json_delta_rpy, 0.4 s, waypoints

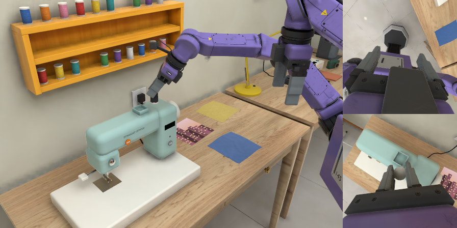R 707 -295 1117, 58 -5 -81, -8 -100 0, 29. L 357 -28 1245, 0 0 -100, 0 -100 0, 94. Camera 625 651 1556, 2 -87 -49, -100 -2 0

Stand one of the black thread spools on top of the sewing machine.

{"right": {"position": {"x": 49.5, "y": -6.2, "z": -12.4}, "rotation": {"roll": -0.2, "pitch": -0.1, "yaw": -0.4}, "grip": 0.28}, "left": {"position": {"x": 0.6, "y": 0.1, "z": -0.2}, "rotation": {"roll": 0.0, "pitch": 0.1, "yaw": 0.0}}}
